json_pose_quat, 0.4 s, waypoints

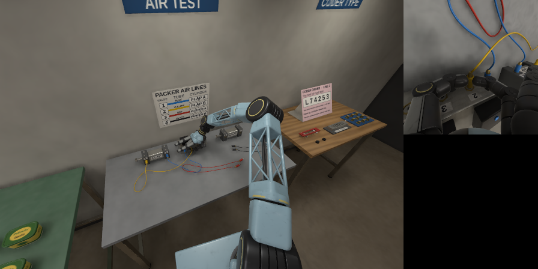R 842 48 45, 1 48 -88, -13 87 47, 6, tips 0 -17 157, 30 122 159, 0 12 159, -30 124 157. Base. Camera 22 181 916, 73 -19 -65, -26 -97 0
{"arm": {"position": [0.842, 0.048, 0.045], "rotation": [0.022, -0.063, 0.967, 0.244], "gripper": 0.006, "thumb": [0.000, -0.017, 0.157], "index": [0.030, 0.122, 0.159], "middle": [0.000, 0.012, 0.159], "ring": [-0.030, 0.124, 0.157]}, "base": [0.000, 0.000, 0.000]}

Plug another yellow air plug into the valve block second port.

{"arm": {"position": [0.851, 0.048, 0.046], "rotation": [0.024, -0.063, 0.967, 0.244], "gripper": 0.000, "thumb": [0.000, -0.003, 0.149], "index": [0.030, 0.127, 0.155], "middle": [0.000, -0.010, 0.145]}}
